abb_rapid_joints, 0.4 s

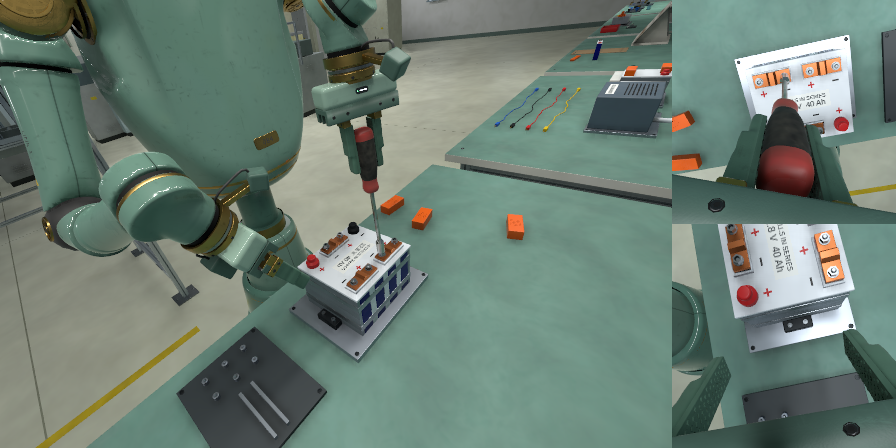R joints 5 19 -8 113 96 -127 -19, 346 -170 200, 1 50 -86, 100 -1 0, 94. L joints 111 5 -125 101 -97 64 -135, 397 6 311, 8 -1 -100, -42 -91 -3, 29. Torso joints 525. Base. Camera 680 -335 504, -61 55 -57, 73 66 -15
T_ROB_R: MoveAbsJ [4.9,18.8,-7.9,113.2,95.8,-127.4,-19.3], vmax, fine, tool0;
T_ROB_R: g_MoveTo 94.2;
T_ROB_L: MoveAbsJ [110.8,5.0,-124.9,100.7,-96.6,64.0,-134.6], vmax, fine, tool0;
T_ROB_L: g_MoveTo 29.5;
Set_torso [525.2];
Set_base [0.0,0.0,0.0];

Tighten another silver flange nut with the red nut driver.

T_ROB_L: MoveAbsJ [109.8,5.2,-123.6,100.7,-98.4,65.6,-99.0], vmax, fine, tool0;
T_ROB_L: g_MoveTo 19.9;
